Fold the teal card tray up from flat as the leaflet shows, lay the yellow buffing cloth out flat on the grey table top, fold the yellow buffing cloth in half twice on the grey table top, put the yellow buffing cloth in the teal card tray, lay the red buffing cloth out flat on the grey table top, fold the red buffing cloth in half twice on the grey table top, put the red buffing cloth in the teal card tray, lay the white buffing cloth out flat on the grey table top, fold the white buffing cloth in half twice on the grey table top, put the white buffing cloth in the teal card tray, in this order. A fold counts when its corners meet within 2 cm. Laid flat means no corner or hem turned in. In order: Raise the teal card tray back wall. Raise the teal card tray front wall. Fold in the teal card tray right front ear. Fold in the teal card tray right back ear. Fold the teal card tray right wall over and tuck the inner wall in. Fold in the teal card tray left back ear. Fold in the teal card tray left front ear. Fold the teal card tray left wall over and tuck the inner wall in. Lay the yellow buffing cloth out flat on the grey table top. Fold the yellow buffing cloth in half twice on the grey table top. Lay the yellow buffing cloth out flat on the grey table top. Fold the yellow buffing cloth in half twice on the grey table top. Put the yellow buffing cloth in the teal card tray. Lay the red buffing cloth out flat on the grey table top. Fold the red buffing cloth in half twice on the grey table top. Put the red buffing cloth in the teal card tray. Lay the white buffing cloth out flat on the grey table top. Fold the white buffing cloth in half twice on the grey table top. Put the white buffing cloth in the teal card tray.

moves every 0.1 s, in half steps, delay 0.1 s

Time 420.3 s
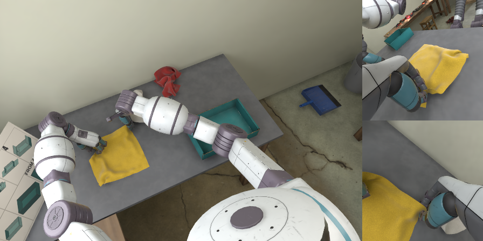C559 R420809429516595474451531581000t521556650i531569655m506562651e533760383 L382812399502600500400502497000t523448648i530430652m506428651e395741303

L506504501t501488496i499511497m500504500
L506506501t501487495i499512496m500504499
L506506501m500504499
Lt502485495i500512496
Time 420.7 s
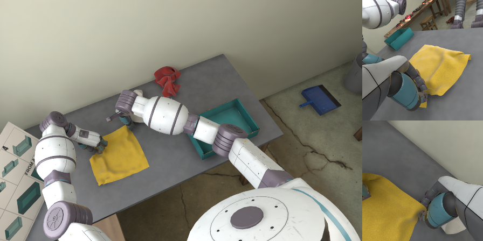C559 R420809429516595474451531581000t521556650i531569655m506562651e533760383 L383812399502600500400502497000t522448649i529431653m506431652e395741302

Lm500504499
L500506500i500513495
Lt502484494m501505498
Li500514495
L500506500
Lm500505498
Lt501483494
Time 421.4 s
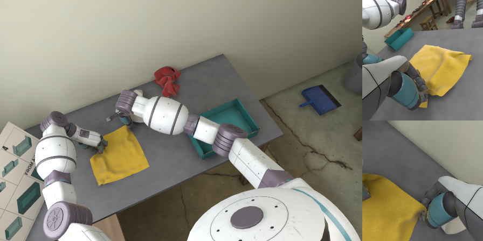C559 R420809429516595474451531581000t521556650i531569655m506562651e533760383 L384812399502600500400502497000t523448650i531431653m507432653e395742302

L500502500
L498502499500494500500
L498504499500488500500t501483493i498515494m500506497
L497502496500478500500
L499500497500472500500
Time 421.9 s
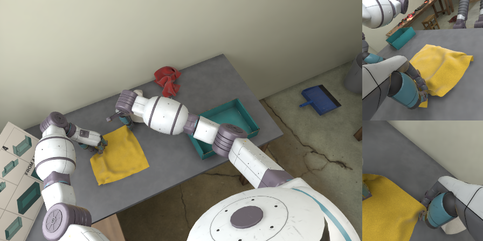C559 R420809429516595474451531581000t521556650i531569655m506562651e533760383 L384811399502600500400502493000t523448651i530431654m506432653e394742301

L498498499500468500500t502483493i500516494
L499496502502466501500
L500496500503466499500m501505498
L499496497503466499500
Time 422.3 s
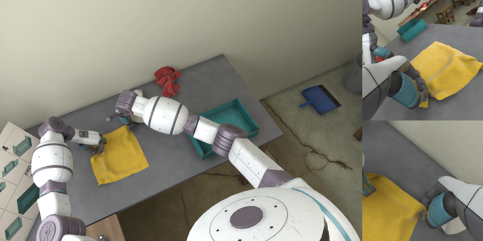C559 R420809429516595474451531581000t521556650i531569655m506562651e533760383 L384811399501600500404501471000t522448651i530431654m506432653e390745292

L498494499501468498500e477506454
L500496500501468498500m500506498
L500494500503466499500
L498494499503466499500t502482493
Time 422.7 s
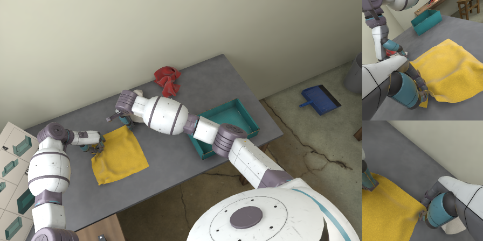C559 R420809429516595474451531581000t521556650i531569655m506562651e533761384 L384810399501600501416502447000t522448651i531431654m506433653e384748280

L499494497501468498500i499516494
L499494497500468500500
L500494500502466501500
L500496500503466499500t502481493m500506497
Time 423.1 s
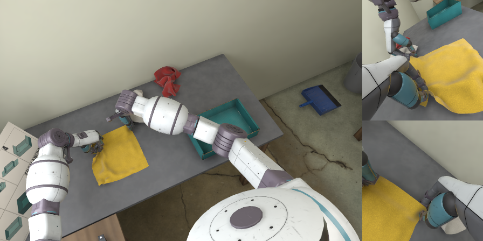C559 R420809429516595474451531581000t521556650i531569655m506562651e533761384 L383808399501600501431501428000t523447651i531431654m506433654e381749272

L501498498503468499500
L500494500502468501500i498517493e488494468
L500494500500468500500t502481492m501507497
L498494499501468498500i498518493
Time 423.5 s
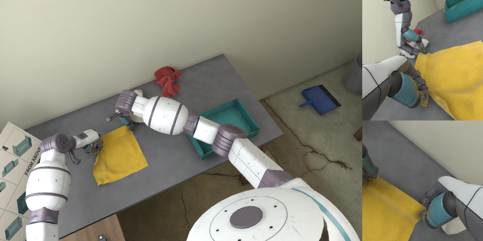C559 R420809429516595474451531581000t521556650i531569655m506562651e533761384 L384808399501600502448502415000t522447651i531431655m505433654e380749267

L499498497503466499500
L499498497502466501500
L498492495500474500500
L498486492500484500500
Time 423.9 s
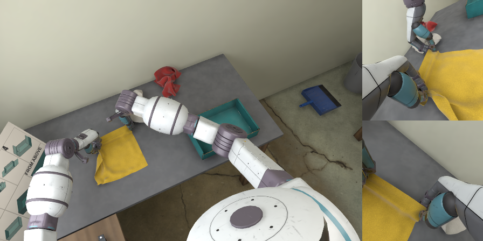C559 R420809429516595474451531581000t521556650i531569655m506562651e533761383 L384807399501600503472503404000t522447651i529431655m506433654e378748260

L495482488
L492482485
L492482486e492484486
L492488489m500508496
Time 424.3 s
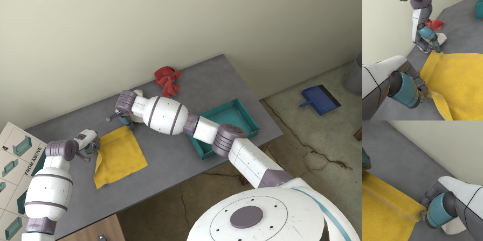C559 R420809429516595474450531581000t521556650i531569655m506562651e533761383 L383803397501600503476503403000t522447651i529431655m506432654e377747258

L495492493499498502500
hold
hold
hold
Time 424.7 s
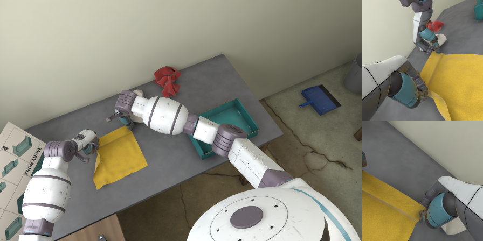C559 R420809429516595474450531581000t521556650i531569655m506562651e533760383 L383802396500600503477503403000t521447651i529431655m506431655e376745257

L495500497
hold
L496500498500504500500
L497500501500510500500
L498502504499520502500
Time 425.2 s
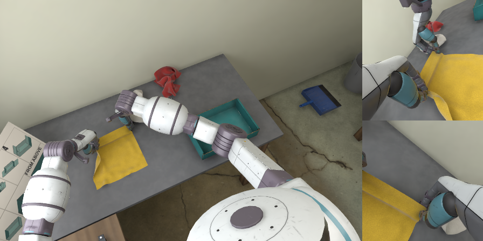C559 R420809429516595474450531581000t521556650i531569655m506562651e533760383 L383801396501600503474503403000t521447651i529431655m506431655e376745257

L500504504497528501500
L503504504497534501500
L504504505498536499500
L503504506498536499500
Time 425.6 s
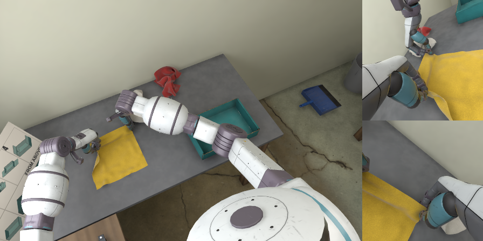C559 R420809429516595474451531581000t520556650i531569655m506562651e533760383 L384802397501600502455502411000t521447651i529431655m505432654e377746261

L502504508498536499500
L503504506497536501500
L502506505497536501500
L500506504498536499500e512492545
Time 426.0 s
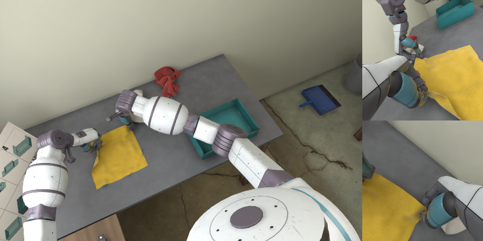C559 R420809429516595474451531581000t520556650i531569655m506562651e533760383 L384803398501600501433501426000t521447651i529431655m505433654e380747269

L498506504500536500500
L498506504500536500500
L501506503498536499500
L498506504498536499500
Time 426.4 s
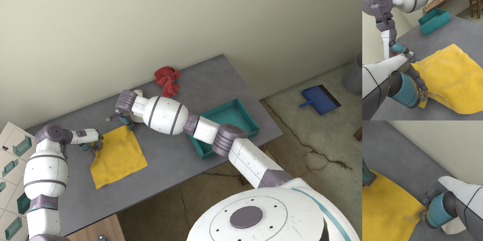C559 R420809429516595474451531581000t520556650i531569655m506562651e533761384 L384805398502600501414502449000t521447651i529431655m505433654e384745281

L498506504499536502500
L500506504499536502500
L500506504497536501500
L498508504497532501500
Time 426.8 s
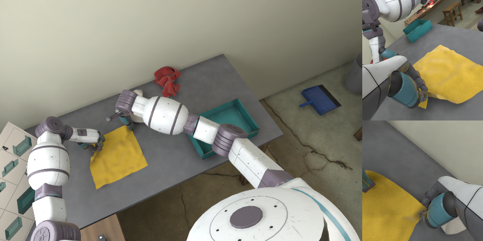C559 R420809429516595474451531581000t520556650i531569655m506562651e533761384 L384806399502600501405502470000t520447651i529431655m505433654e387744289

L499512502499528502500
L499514502499522502500
L500516500497516501500
L500516500497512501500
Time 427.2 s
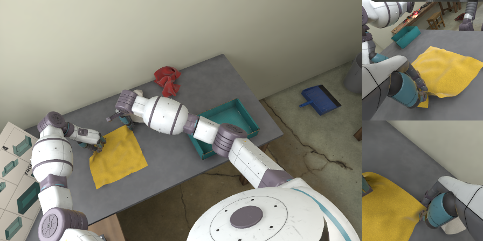C559 R420809429516595474451531581000t520556650i531569655m506562651e533761383 L384809399502600500401502490000t520447651i529432655m505433654e393742299

L500512500500510500500
L500508500
hold
L498500499499500502500
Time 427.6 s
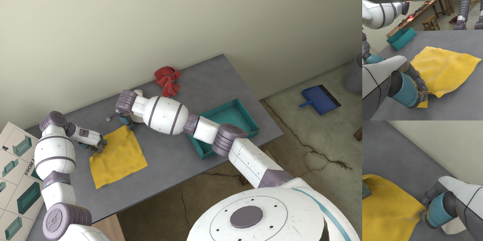C559 R420809429516595474451531581000t520556650i531569655m506562651e533761384 L384811399502600500400502494000t520447651i529432655m505433654e395742302

L500500500
hold
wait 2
L500502500
L500504500
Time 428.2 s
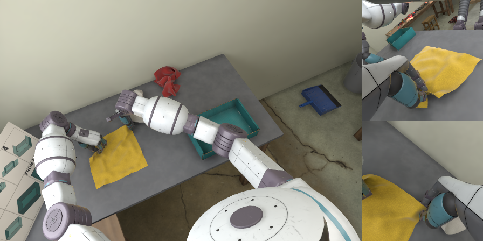C559 R420809429516595474451531581000t520556650i531569655m506562651e533761384 L384811399502600499400502494000t520447651i529432655m505433654e395742302

L500504500
Lt504483493i500516494m501507497
L496498500t503492497i500509496m501503498
L493498501t502504501i500499499m500497500
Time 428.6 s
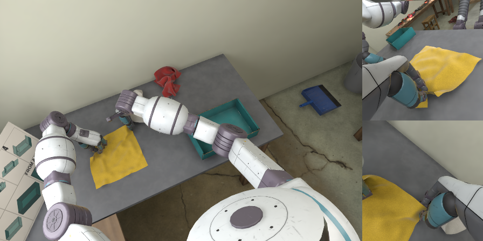C559 R420809429516595474451531581000t520556650i531569655m506562651e533761383 L384811399502600499400502494000t520447651i530432655m505433654e395742302

L493498501t501510502i499494500m500494500
L494498499t501509502i500496500m500496500
L494498499t500509501i500494500m500495500
L493500501t500504500i500497500m500498500
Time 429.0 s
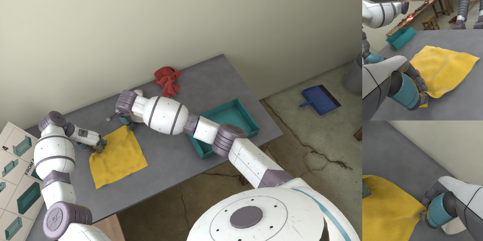C559 R420809429516595474451531581000t520556650i531569655m506562651e533761384 L382811399502600499400502494009t521457653i530428654m506427654e395741302

L495500502t500505500i500495500m500495500
L496500500t500502500i500498500m500497500
L494500499t500505500i500495500m500495500
L494500499t500503500i500497500
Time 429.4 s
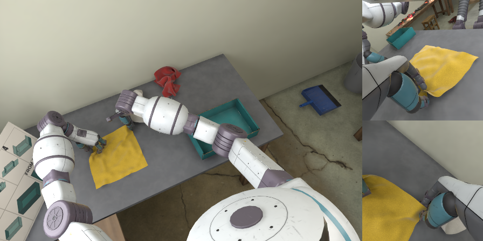C559 R420809429516595474451531581000t520556650i531569655m506562651e533761384 L381811399502600499400502494018t521461653i530423654m506423654e395741303

L493500501t500505500i500495500m500495500
Lt500502500i500497500m500498500
L494500499t500505500i500495500m500495500
L494500499t500503500i500497500m500497500
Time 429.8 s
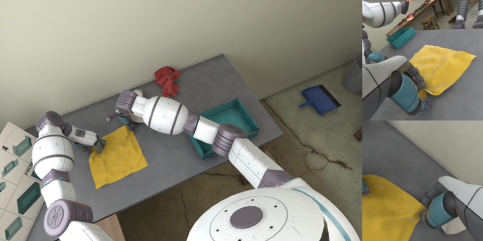C559 R420809429516595474451531581000t520556650i531569655m506562651e533761383 L380811399502600499400502494027t521466653i530418654m506418654e396740304

L494500499t500506500i500495500m500495500
L496500500t501506500i500494500m500494500
hold
Lt500503500
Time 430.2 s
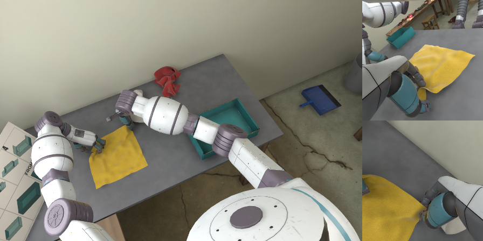C559 R420809429516595474451531581000t520556650i531569655m506562651e533761383 L378811399502600499400502494039t521472653i530412654m506412654e396740305

hold
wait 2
L500498500t500499500i500499500
L502496501501502498500t500495499i500501500m500501500
L501494503501504498500t500498500i500500501
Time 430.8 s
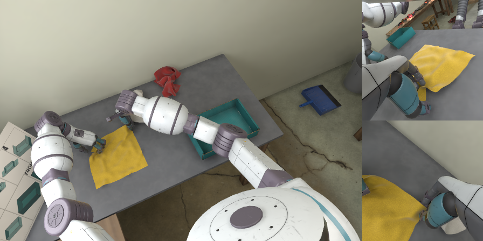C559 R420809429516595474451531581000t520556650i531569655m506562651e533761384 L378810399502600499400502494044t521474653i530409654m506410654e396740305

L503492504501506498500t500497500i500504500m500504500
L505492503501504498500t500497500i500505500m500504500
L506496501501502498500t500497500i500505500m500504500
L506498501t500497500i500504500m500504500
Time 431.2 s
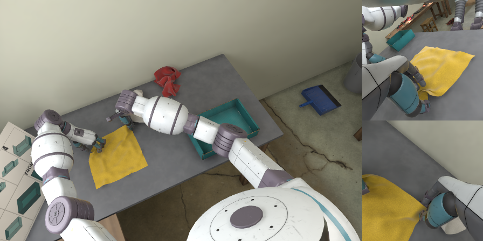C559 R420809429516595474451531581000t520556650i531569655m506562651e533761383 L379809400503600500400503497035t522470653i530414654m506414654e397739306

L507498504i500505500m500504500
L509500505t500497500i500505500m500504500
L509500505t500496500i500505500m500504500
L507502504i500505500m500504500
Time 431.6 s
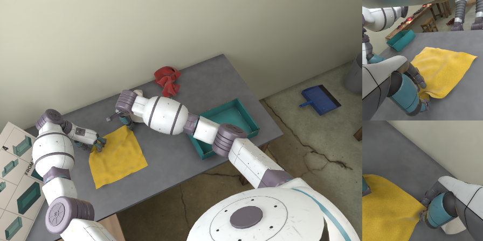C559 R420809429516595474451531581000t520556650i531569655m506562651e533761383 L381809400504600500400504498027t522467653i530419655m506419654e397739306

L504502505t500497500i500505500m500504500
L504508502t500497500m500504500
L502510501t500497500
L500510500t499496500
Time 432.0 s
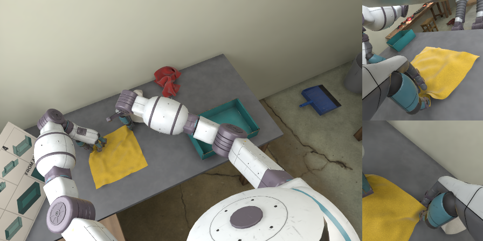C559 R420809429516595474451531581000t520556650i531569655m506562651e533761383 L382810401504600500400504498018t522463653i530425655m506424654e398740306

L500506500t500498499i500502499
Lt500495499i500506499m500502500
Lt500499500i500499500m500500501
Lt500499500i500499500m501500500
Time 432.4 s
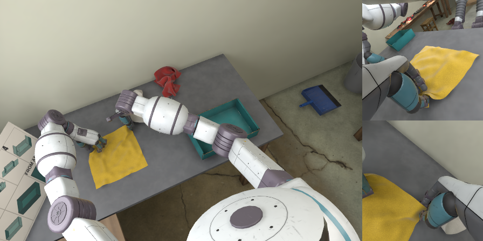C559 R420809429516595474451531581000t520556650i531569655m506562651e533761384 L382811401504600500400504498011t522458652i530429654m506425654e398740307

Lt500495499i500502499m500502499
Lt500495499
hold
L500502500t500500501
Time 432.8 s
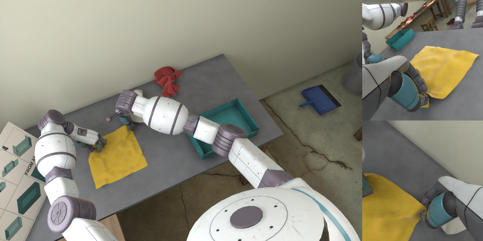C559 R420809429516595474451531581000t520556650i531569655m506562651e533761384 L382811401504600500400504498005t522454652i530430653m506427654e398740307

Lt500502501i500499501
L502504501m500500501
L502504501
L500506500t500502500
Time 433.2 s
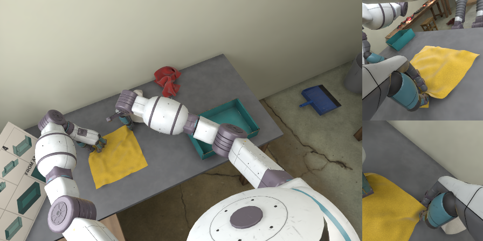C559 R420809429516595474451531581000t520556650i531569655m506562651e533761383 L382811401504600500400504498007t522455652i530429654m506427654e398740307

hold
hold
L500504500
Lt499502501
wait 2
L497506501t499503501i500498501m500499500
L496506500
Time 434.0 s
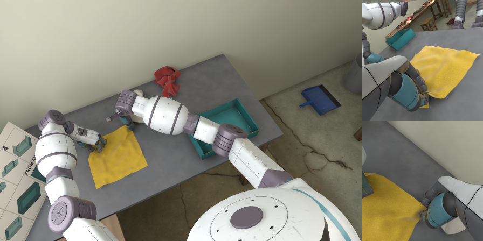C559 R420809429516595474451531581000t520556650i531569655m506562651e533761384 L382811401503600500400503498007t522455652i530428654m506427654e398740307

L494506499t499507501i500494500m500495500
L494506499t499504501i500498500m500499500
L491506500t499508501i500496500m500496500
Li500499500m500499500
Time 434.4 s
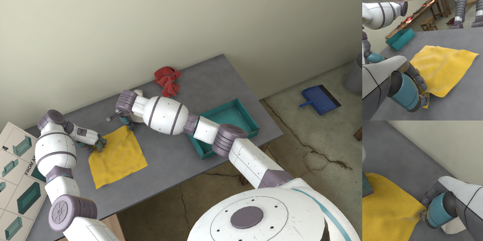C559 R420809429516595474451531581000t520556650i531569655m506562651e533761384 L381811401504600500400504498012t522457652i530424655m506424654e399740308

L492506498t500511501i500496500m500496500
L492506498t500509501i500499500m500499500
L489506499t500512501i500496500m500496500
L489508499t500509501i500498500m500499500
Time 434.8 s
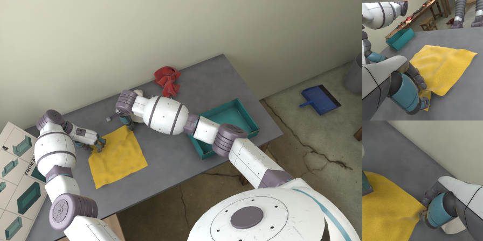C559 R420809429516595474451531581000t520556650i531569655m506562651e533761384 L380811401504600500400504498021t521463653i530421655m506421654e399739309

L491508500t500512501i500495500m500496500
L492508498t500509501i500498500m500498500
L492508498t500512501i500495500m500495500
Lt501514501i500493500m500493500
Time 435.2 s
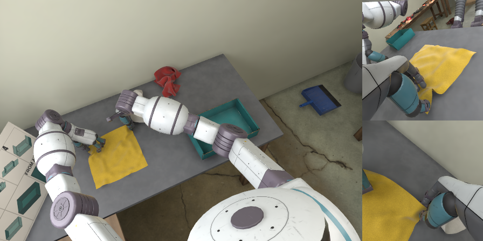C559 R420809429516595474451531581000t520556650i531569655m506562651e533761384 L378811401503600500400503498034t521471653i530416655m506416654e400738310

L496508498t501516500i500492500m500492500
L496508498
hold
Lt501504500
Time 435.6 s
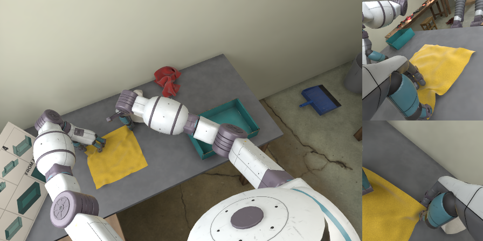C559 R420809429516595474451531581000t520556650i531569655m506562651e533761383 L378811401503600500400503498053t521482653i530409655m506409654e400738310

Lt500497501i500502500m500501500
Ri498483493 Lt500491500i500505499m500502499
R499502502502500501500t503511496i498487495m500501501 L496508498t501487499i500507499m500503499
R499504502t502500501i498494498m500505503 L497508501t501488499m500503499
R498508504504500502500t501488503i499504500m500510503 L496506503t501493500m500502500
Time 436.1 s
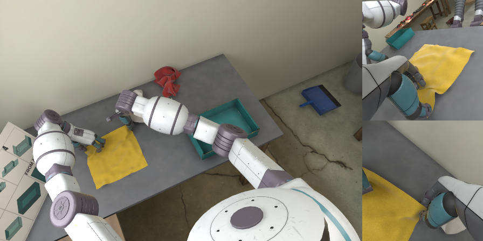C559 R420809429516595474450530581000t520556650i530569655m506563651e533761383 L377811401503600500400503498041t521474652i530414654m506411654e401738311

R498508504505500503500t502490503i500501500m500507503 L495504504t500498500m500502500
R497508505507500504500t502487503i500504500m500508502 L495504504
R497506505506500506500t501495501i500501500m500502501 L494506506
R498504508504500505500t500495500i500504500m500504500 L493506505t499503501i500498501m500500501
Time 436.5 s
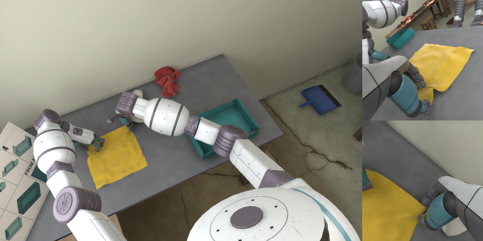C559 R420810430514596478450526582006t521545653i530571655m506572655e534762383 L377811402503600500400503498034t523469652i530416654m506413653e403736314

R498502508505500503500t500501500i500501500m500500499 L493504505t499504501i500496501m500498501
R498498508505500503500t500498500i500503500m500503500 L495502504t498508502i500493501m500494501
R500498509505500503500t500500499i500501500m500501500 L496500503t498505501i500497500m500498500
R503494511505500503500t500496499i500504500m500504500 L497496501t498508501i500496500m500497500
